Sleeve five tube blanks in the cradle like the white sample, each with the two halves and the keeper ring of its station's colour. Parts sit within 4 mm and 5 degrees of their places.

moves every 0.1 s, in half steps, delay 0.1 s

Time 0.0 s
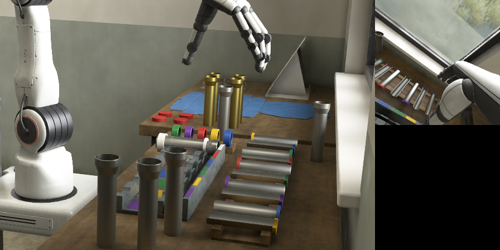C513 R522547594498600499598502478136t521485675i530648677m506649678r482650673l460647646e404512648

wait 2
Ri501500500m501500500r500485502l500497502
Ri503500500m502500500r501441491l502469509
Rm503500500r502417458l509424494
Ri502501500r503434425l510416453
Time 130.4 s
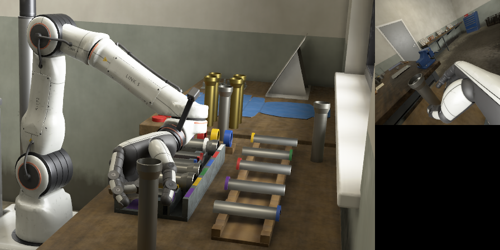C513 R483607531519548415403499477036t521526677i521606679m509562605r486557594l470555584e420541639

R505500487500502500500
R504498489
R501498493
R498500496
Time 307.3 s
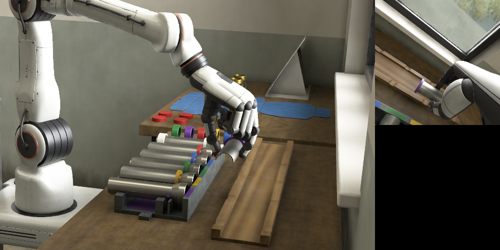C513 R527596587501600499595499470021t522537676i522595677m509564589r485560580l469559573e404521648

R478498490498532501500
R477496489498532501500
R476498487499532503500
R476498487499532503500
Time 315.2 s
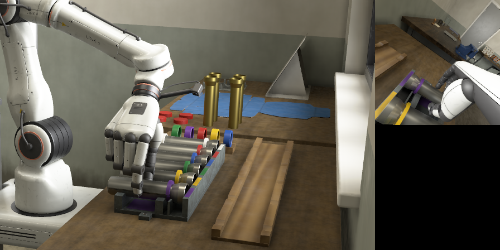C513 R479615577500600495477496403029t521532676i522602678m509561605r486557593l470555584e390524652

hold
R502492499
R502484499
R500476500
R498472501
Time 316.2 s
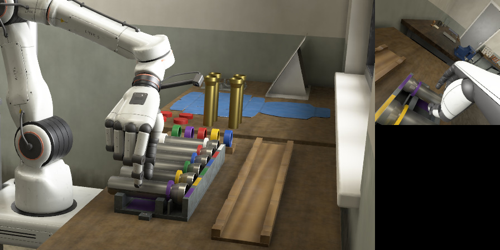C513 R479610577500600495477496403029t521532676i522602678m509561605r486557593l470555585e388525652

R506478508501500502500t500490500i499509500
R510468513502500504500t500490500i500509500
R514464520503500505500i500506500
R516470539505500506500
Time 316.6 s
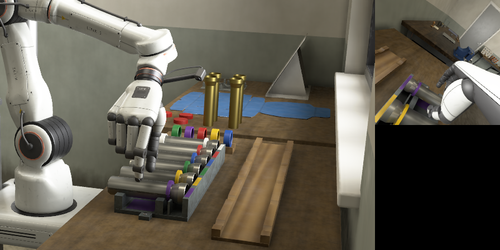C513 R480604580499600496477496403043t521522676i521611678m509562605r486557593l470555585e389524651

R520478557507498506500i500501500
R526486572508498507500
R531490581510498507500
R532494584510498507500
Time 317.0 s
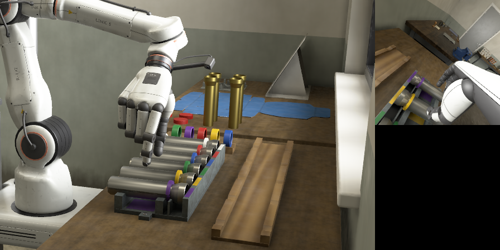C513 R485600593494600499478498403045t521521676i521612678m509562605r486557593l470555585e392523646

R529494581511498506500
R527494582512498508500
R525494583512498508500
R526496580511500506500
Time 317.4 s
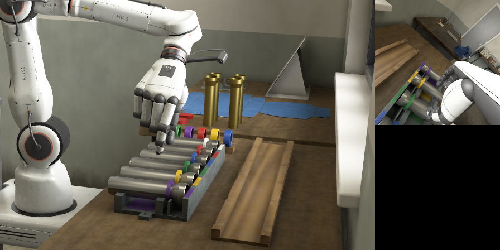C513 R491598612489599505479502402045t521521676i521612678m509562605r486557593l470555585e399522642

R528496580511500506500
R528494580512498508500
R527492578512498508500
R528492580511500506500
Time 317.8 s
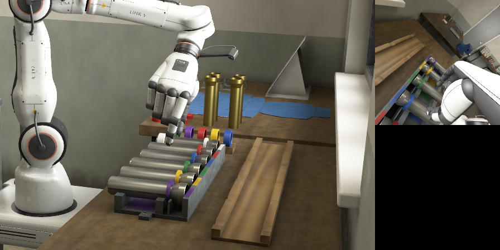C513 R497596630484598511479507402045t521521676i521612678m509562605r486557593l470555585e409521642

R525496579511500506500
R523500579511498506500
R522502582512498503500
R520502586512500503500
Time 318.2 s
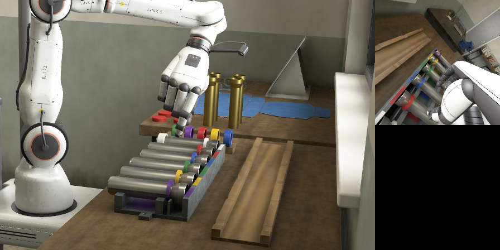C513 R502596648480597516479512403045t521521676i521612678m509562605r486557593l470555585e420521645

R520502586512500503500
R522504582511498504500
R521506579511498504500
R522508580512500501500
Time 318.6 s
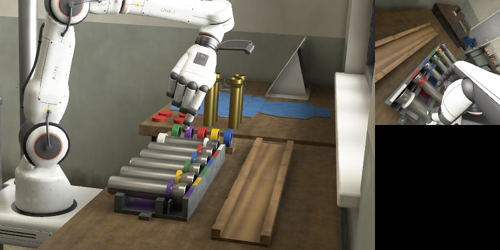C513 R507596667477595522480518404045t521521676i521612678m509562605r486557593l470555585e430523650

R522506582512500501500
R522504582512500503500
R526504585512500503500
R522504582510498502500
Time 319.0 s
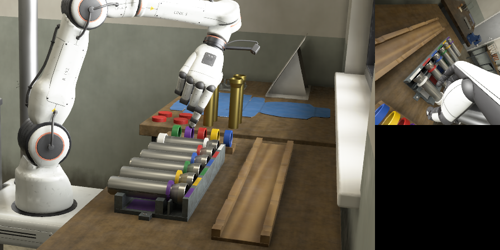C513 R512598686474592528479523405045t521521676i521612678m509562605r486557593l470555585e440526657

R518506578510498502500
R517516569510500502500
R514528560510502502500
R509540540
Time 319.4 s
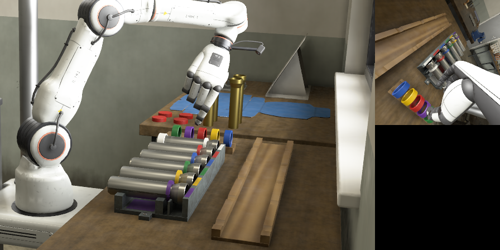C513 R516601703472590532480527406045t521521676i521612678m509562605r486557593l470555585e448531664

R503542516
R500536504504500498500
R501524502
R500512500
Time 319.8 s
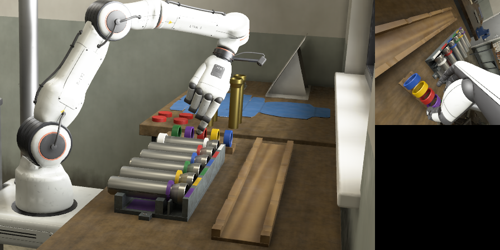C513 R517609707471589535479529407045t521521676i521612678m509562605r486557593l470555585e450532665

hold
hold
hold
hold
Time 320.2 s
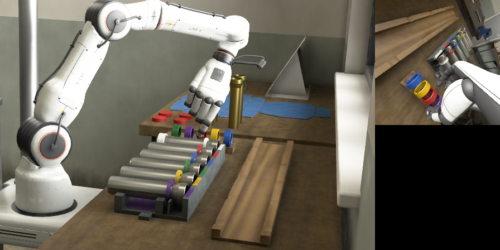C513 R517610707472589535479530407045t521521676i521612678m509562605r486557593l470555585e450532665

R498498496
hold
R497498497
hold
hold
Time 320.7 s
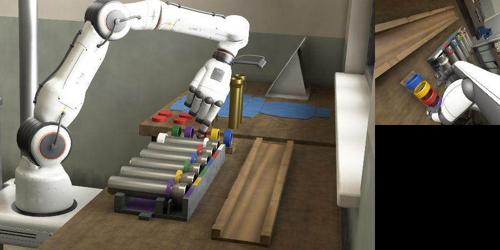C513 R517610707472589535479530407045t521521676i521612678m509562605r486557593l470555585e449532665

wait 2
R497502499
R497504499
R497506499
R498508501
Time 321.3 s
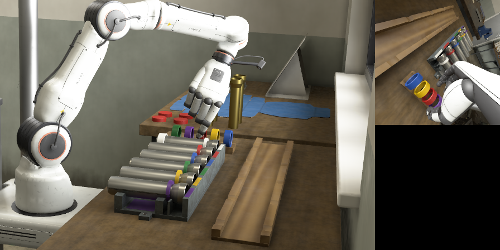C513 R517611707472589535480530407045t521521676i521612678m509562605r486557593l470555585e449532665

R498510501
R498510501
R497508499
R496508500
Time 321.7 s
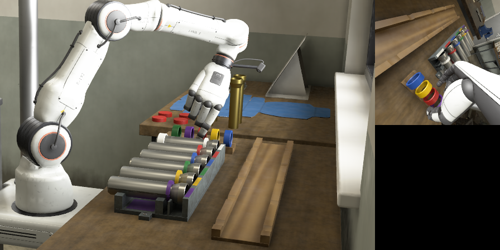C513 R517614708472589535479530407045t521521676i521612678m509562605r486557593l470555585e450532666

R497508499
R498508501
R498510501
R497508499
